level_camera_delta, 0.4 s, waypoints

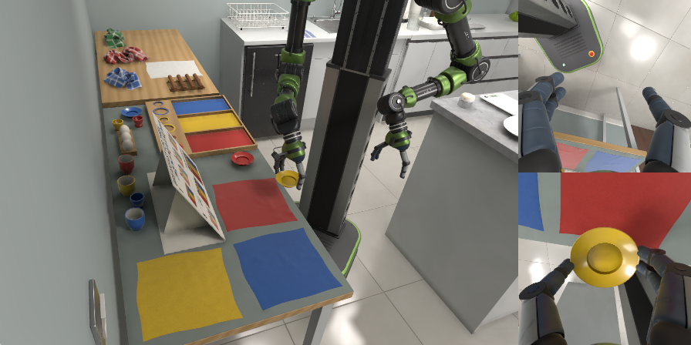R 168 775 1025, 0 100 0, -59 0 81, 87, tips 0 -53 146, 12 51 147, -12 51 147. L 553 768 1131, 0 100 1, 59 1 -81, 113, tips 0 65 146, 12 -64 147, -12 -64 147. Base. Camera 1685, 5 60 80, 100 -8 0

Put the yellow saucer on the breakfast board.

R499500501500500500486t500510500i500492500m500491500 L499500500500500500499t500500500i500500500m500500500 B494433389
